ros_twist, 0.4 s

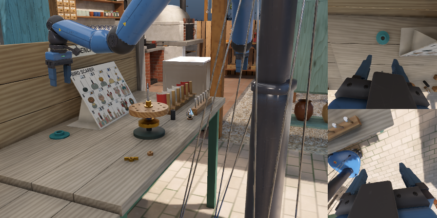R 243 -703 206, 0 0 -100, 0 -100 0, 94. L 665 240 247, 9 -1 -100, 3 -100 1, 59. Base. Camera -360 993 464, 54 -79 -27, -83 -56 -2

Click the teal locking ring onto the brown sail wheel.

right_twist: {linear: {x: 0.000, y: 0.000, z: 0.000}, angular: {x: 0.00, y: 0.00, z: 0.00}}
right_gripper: {position: 0.094}
left_twist: {linear: {x: 0.096, y: 0.010, z: 0.012}, angular: {x: 0.01, y: 0.20, z: 0.05}}
left_gripper: {position: 0.062}
cmd_vel: {linear: {x: 0.000, y: 0.000}, angular: {z: 0.000}}
